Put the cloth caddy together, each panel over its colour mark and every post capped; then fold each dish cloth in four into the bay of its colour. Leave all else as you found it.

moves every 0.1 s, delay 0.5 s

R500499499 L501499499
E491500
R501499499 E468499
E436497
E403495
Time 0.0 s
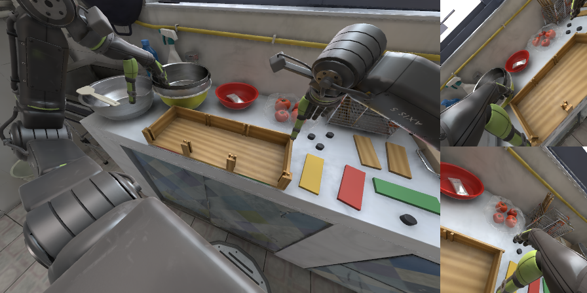C548 R556570329500600500557501582096t515488623i521606624m504606625r487607622l472604602e598542259 L448554347500600500443500418096t515512623i521394624m504394625r487393622l472396602e394565307 E535548

E376494
E361494
E359494
E371495
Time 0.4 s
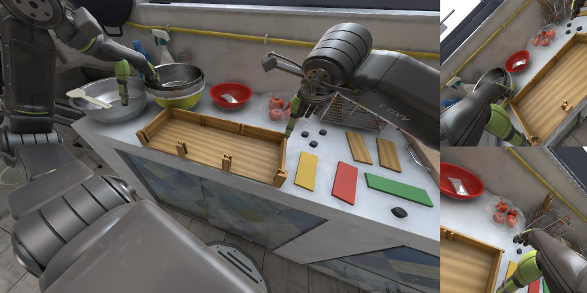C548 R545570335500600499547501588096t515488623i521606624m504606625r487607622l472604602e594542269 L436555340500600500452500412096t515512623i521394624m504394625r487393622l472396602e386565295 E529547

E396496
E431497
hold
hold
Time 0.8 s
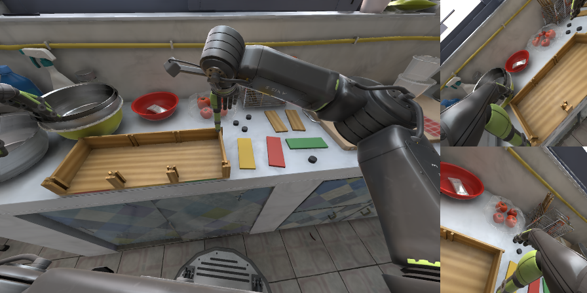C546 R481571342500600499494501600096t515488623i521606624m504606625r487607622l472604602e557543312 L385555289500600500506500400096t515512623i521394624m504394625r487393622l472396602e367566223 E497546

hold
hold
hold
hold
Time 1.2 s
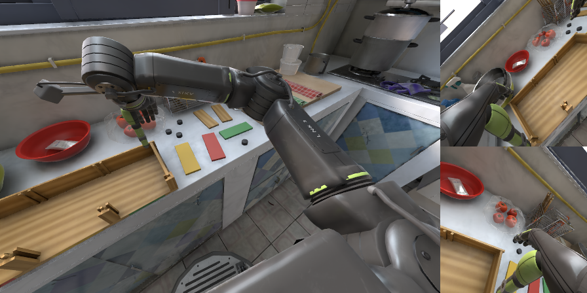C545 R440571327500600500458501591096t515488623i521606624m504606625r487607622l472604602e522543327 L370556243500600500541500409096t515512623i521394624m504394625r487393622l472396602e376566176 E476545

hold
R501497500 L501497499
R501493500e499494500 L501493499e500495500
R501488500e499488500 L501487500e500489500
R501482500e499482500 L501482501e500484500
R501478500e499479500 L502477500e500480500
R501473500e499476499 L502473500e500475500
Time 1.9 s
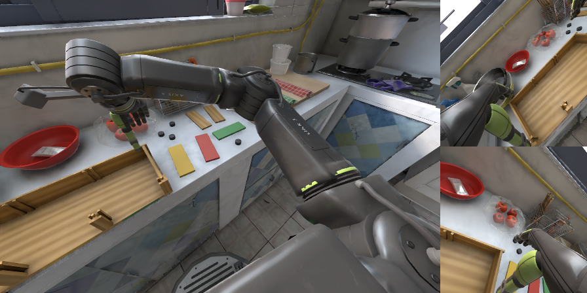C545 R439571326500600500457501590096t515488623i521606624m504606625r487607622l472604602e520543327 L370556241500600500543500410096t515512623i521394624m504394625r487393622l472396602e377566174 E475545

R501473500e499475499 L501472500e499475500
R502476499e499477499 L501475500e500478500
R502478499e499479500 L501478499e500480500
R501479500e499479500 L501479500e500481500
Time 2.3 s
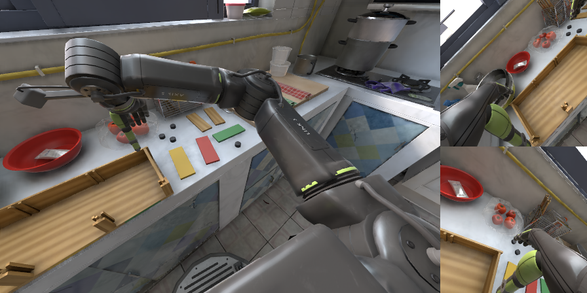C545 R439571326500600500457501590096t515488623i521606624m504606625r487607622l472604602e520542327 L369555241500600500543500410096t515512623i521394624m504394625r487393622l472396602e377565174 E475545

R501478500e499479500 L501478500e500480500
R501476500e499477499 L502475500e500478500
R501477499e499478499 L502477499e500479500
R502480499e499481500 L502480499e500482500
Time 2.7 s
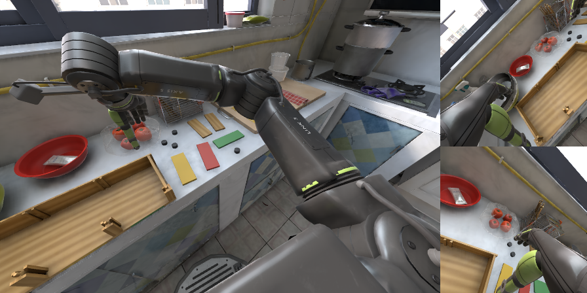C545 R439570326500600500457500590096t515488623i521606624m504606625r487607622l472604602e520542327 L370554241500600500543500410096t515512623i521394624m504394625r487393622l472396602e377565174 E475545

R502480499e499481500 L501480500e501482500
R501478500e499478500 L501477500e500479500
R501477500e499477500 L501476500e500478500
R502477500e499477500 L502477499e500479499
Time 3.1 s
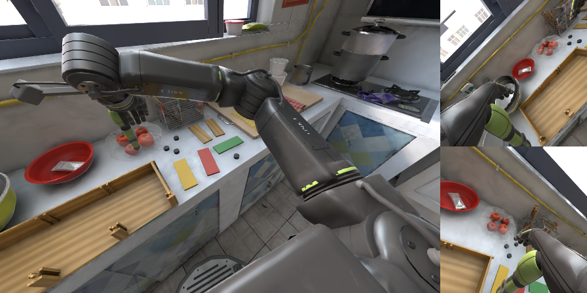C545 R439569326500600500457501590096t515488623i521606624m504606625r487607622l472604602e520541327 L370553241500600500543500410096t515512623i521394624m504394625r487393622l472396602e377563174 E475545

R502476500e499478499 L502476499e500479499
R502480499e499481499 L502480499e500483500
R501482499e498483500 L502482499e500485500
R501484499e499483500 L501484500e501486499
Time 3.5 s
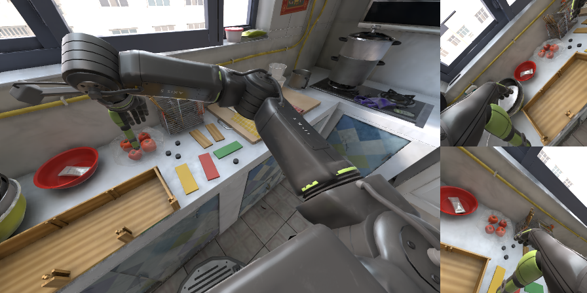C545 R439570326500600500457501590096t515488623i521606624m504606625r487607622l472604602e520541327 L370554241500600500543500410096t515512623i521394624m504394625r487393622l472396602e377564174 E475545

R501489500e499487501 L501489500e501490499
R502496500
hold
L502498499
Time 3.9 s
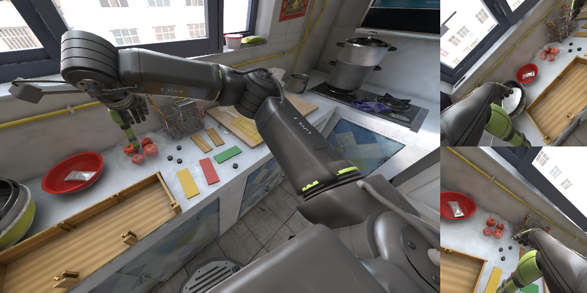C545 R439569326500600500457501590096t515488623i521606624m504606625r487607622l472604602e520541327 L370554241500600500543500410096t515512623i521394624m504394625r487393622l472396602e377564174 E475545

hold
hold
hold
B500498506
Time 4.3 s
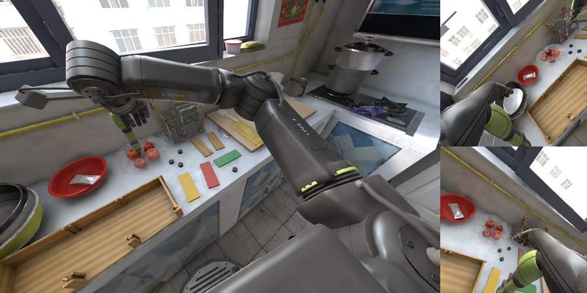C545 R439572326500600499457501590096t515488623i521606624m504606625r487607622l472604602e521544327 L370556241500600500543500410096t515512623i521394624m504394625r487393622l472396602e377567173 E475545

B500496517
B500493530
B500490542
B500487552
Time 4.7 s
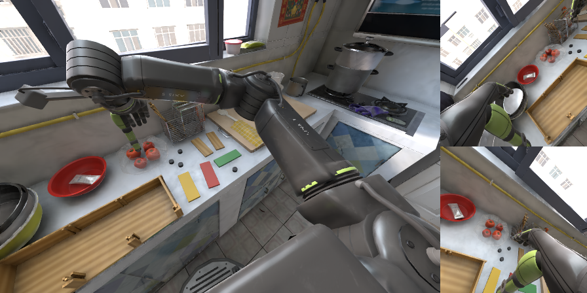C545 R439572326500600500457501590096t515488623i521606624m504606625r487607622l472604602e521543327 L370556241500600500543500410096t515512623i521394624m504394625r487393622l472396602e377567174 E475545

B500484561
B501483568
B501482574
B501481577
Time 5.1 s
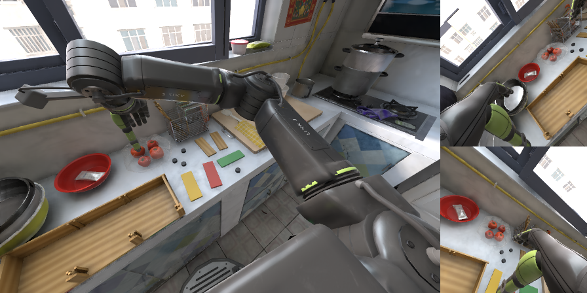C545 R439572326500600500457501590096t515488623i521606624m504606625r487607622l472604602e521543327 L370556241500600500543500410096t515512623i521394624m504394625r487393622l472396602e378566174 E475545

B501480578
B501481577
B500482574
B500483569
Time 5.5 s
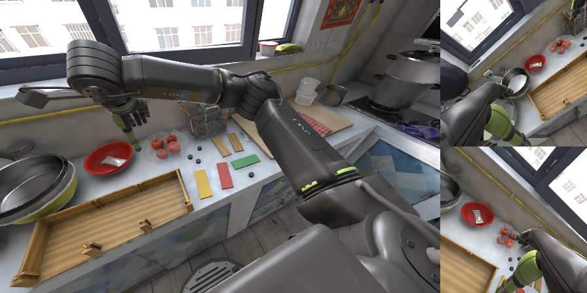C545 R439571326500600500457501590096t515488623i521606624m504606625r487607622l472604602e518543328 L370555241500600500543500410096t515512623i521394624m504394625r487393622l472396602e380566171 E475545

B500484561
B501487553
B500489543
B500492531
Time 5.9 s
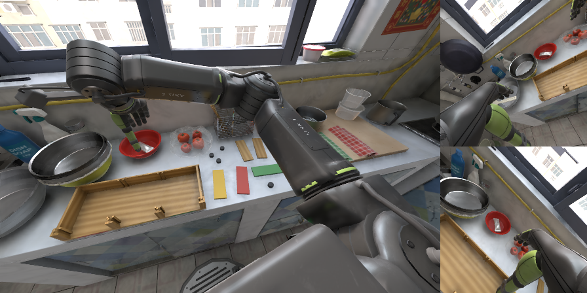C545 R439572326500600499457501590096t515488623i521606624m504606625r487607622l472604602e518543328 L370556241500600500543500410096t515512623i521394624m504394625r487393622l472396602e379567171 E475545

B500495519
hold
hold
hold
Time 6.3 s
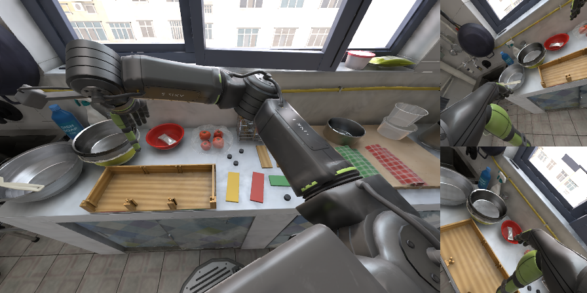C545 R438572326500600500457501590096t515488623i521606624m504606625r487607622l472604602e520543327 L369556241500600500543500410096t515512623i521394624m504394625r487393622l472396602e377567174 E475545

hold
hold
hold
R501500498499500500500
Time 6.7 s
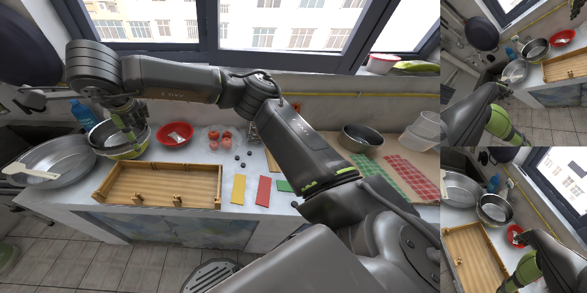C545 R438572326500600500457501590096t515488623i521606624m504606625r487607622l472604602e520543327 L369556241500600500543500410096t515512623i521394624m504394625r487393622l472396602e377567174 E475545

R500502497497499501500
R500504494494499502500
R500506491491499503500e504504502
R500509488489498505500e507504503
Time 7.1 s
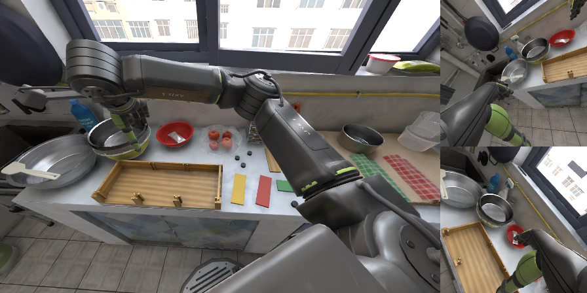C545 R439572326500600500457501590096t515488623i521606624m504606625r487607622l472604602e521543327 L370556241500600500543500410096t515512623i521394624m504394625r487393622l472396602e377567174 E475545

R500509484486498506500e509507504
R500510480482499506500e508511504
R499508477478499507500e509512504
R499506475475499509500e512516505
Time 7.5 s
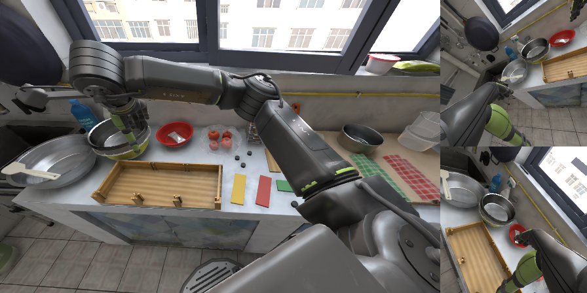C545 R438573324499600493456506590096t515488623i521606624m504606625r487607622l472604602e521545327 L370556241500600500543500410096t515512623i521394624m504394625r487393622l472396602e377567174 E475545

R500502473473500510500e514517505
R500499470470502510500e515516504 Le500500500
R501493470467503510500e517517504
R503486471464504510500e517521503
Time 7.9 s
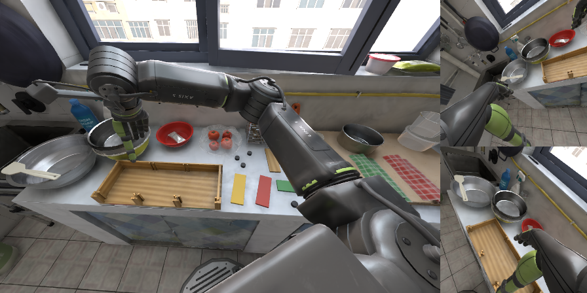C545 R437578314490593466452526584096t515488623i521606624m504606625r487607622l472604602e526549329 L370556241500600500543500410096t515512623i521394624m504394625r487393622l472396602e377567174 E475545

R504477474461506511500e521520503
R505472480458508510500e523520502
R506466488456510509500e522523500
R507459497453511508500e525521499
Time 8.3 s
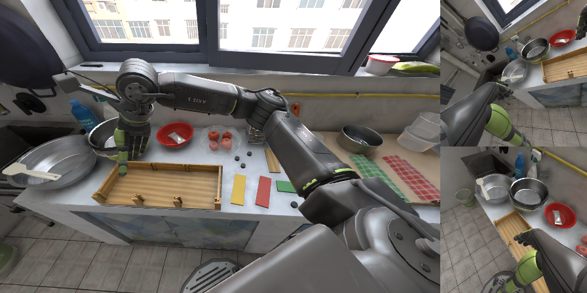C545 R436578302478572434449549571096t515488623i521606624m504606625r487607622l472604602e532556331 L370556241500600500543500410096t515512623i521394624m504394625r487393622l472396602e377567173 E475545

R510459508451513507500e526523497
R512458521450514506500e527522496
R513461533448515504500e527522494
R515467545447515502500e528521493
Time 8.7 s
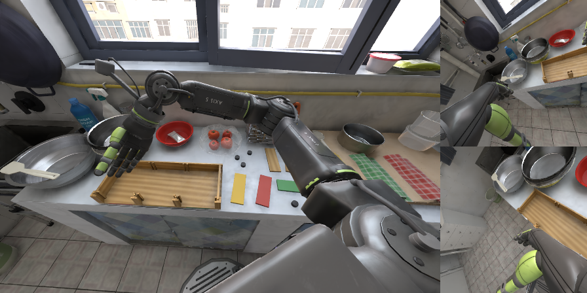C545 R436565291463520409445574539096t515488623i521606624m504606625r487607622l472604602e542564332 L370555241501600500543500410096t515512623i521394624m504394625r487393622l472396602e377566173 E475545

R518476555446515501500e529519491
R521487562446516500500e531519489
R523500567445516498500e530517488
R526514568445516497500e530515487
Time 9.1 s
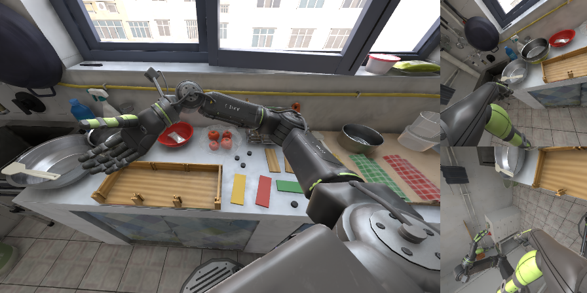C545 R439543300445447435441579486096t515488623i521606624m504606625r487607622l472604602e554574331 L369556241500600500543500410096t515512623i521394624m504394625r487393622l472396602e377567173 E475545

R529527566446516496500e529513486
R531540560446515495500e529511485
R533551552447514494500
R535559541449514493500
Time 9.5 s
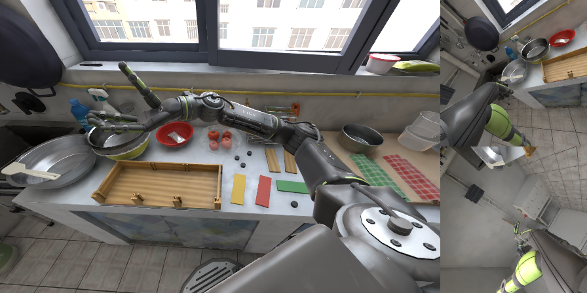C545 R446536325437423496434556450096t515488623i521606624m504606625r487607622l472604602e566581327 L369556241500600500543500410096t515512623i521394624m504394625r487393622l472396602e377567173 E475545

R537564529451513492500
R538566517452513491500e525502484
R540565507454513491500e524503483
R542562499456512491500e522499484
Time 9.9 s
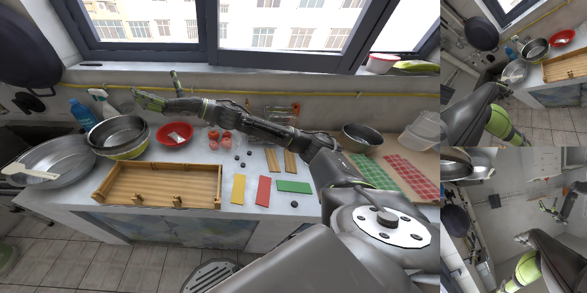C545 R457551355439454564424513437096t515488623i521606624m504606625r487607622l472604602e579585320 L369555241500600500543500410096t515512623i521394624m504394625r487393622l472396602e377567173 E475545

R544556495459513491500e523495485
R545549490462513491500e521493486
R544541486465512492500e520493486
R542534482468511492500e518491487
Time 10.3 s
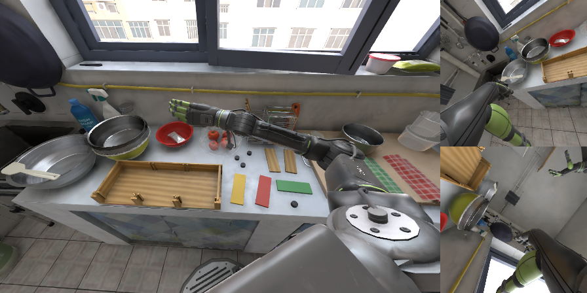C545 R476586368455527585411481459096t515488623i521606624m504606625r487607622l472604602e590586314 L369556241500600500543500410096t515512623i521394624m504394625r487393622l472396602e377567173 E475545

R538528479471510492500e515491489
R533522477473508493500e513491490
R529516476476507494500e511491491
R525512478479506495500e510491492
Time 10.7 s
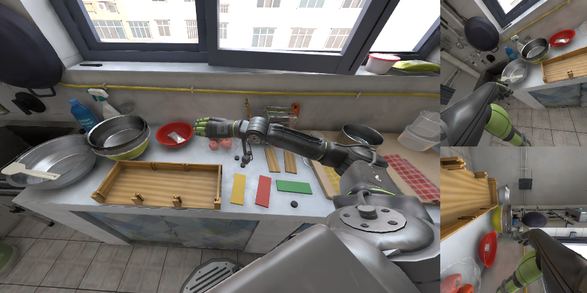C545 R493608364474571565404478486096t515488623i521606624m504606625r487607622l472604602e599583307 L369556241500600500543500410096t515512623i521394624m504394625r487393622l472396602e377567173 E475545

R522509479482505495500e507493494
R518506482484504495500
R514503484487503496500
R511501488491503497500
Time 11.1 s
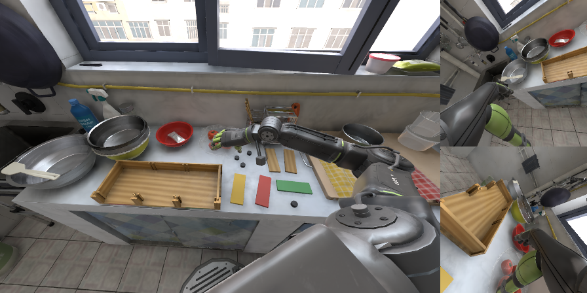C545 R511621352491595529401488509096t515488623i521606624m504606625r487607622l472604602e605579303 L369556241500600500543500410096t515512623i521394624m504394625r487393622l472396602e377567173 E475545

R507501492494502498500
R504500496
R502500499499500500500
hold
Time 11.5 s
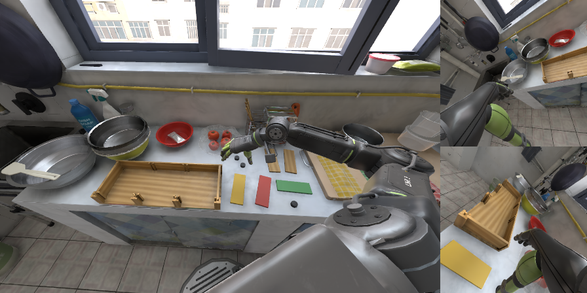C545 R518624344498600508401497516096t515488623i521606624m504606625r487607622l472604602e608576300 L369556241500600500543500410096t515512623i521394624m504394625r487393622l472396602e377567174 E475545

hold
hold
hold
Ri501500500r500489501l500498501
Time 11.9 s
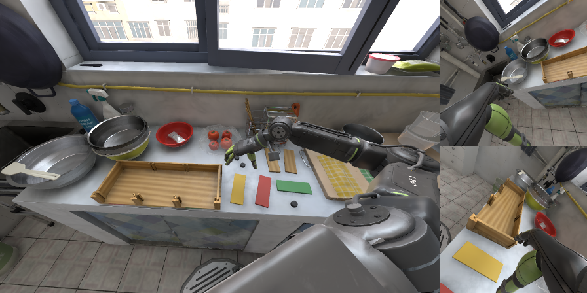C545 R521625341500600500402500518096t515488623i521606624m504606625r487607622l472604602e609575300 L369556241500600500543500410096t515512623i521394624m504394625r487393622l472396602e377567173 E475545

Ri502500500m501500500r500458494l502476507
Ri502500500m502500500r502437467l506446496
Rm502500500r503450448l507439468
Rl505462455
Rl501489465
Rl500500486
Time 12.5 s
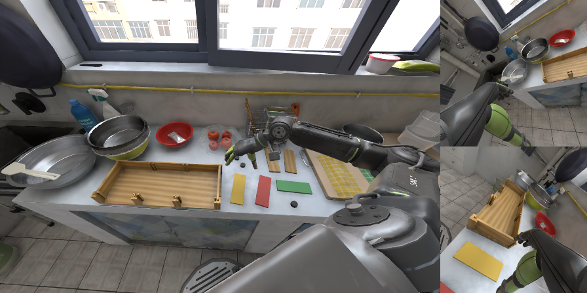C545 R521625341500600500402500518096t515488623i522605624m505606625r487576620l473588608e609575300 L369556241500600500543500410096t515512623i521394624m504394625r487393622l472396602e377567173 E475545

Rt500501500i501499500m500499500r500501495l500501494
R501501499t500502501m500498500
R501504499t500501500i500498501m500499500
R501511499t500506501i500495501m500495500
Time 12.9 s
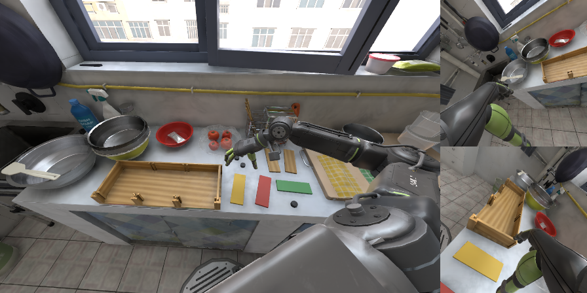C545 R521625341500600500402500518096t515488623i523606624m506606625r490540571l479538566e609575300 L369556241500600500543500410096t515512623i521394624m504394625r487393622l472396602e377567173 E475545

R501519499t500506501i500493501m500494500
R502525499t500508501m500489500
R501528499t500506500i500495500m500494500
R500528499499500500500i500496500m500495500
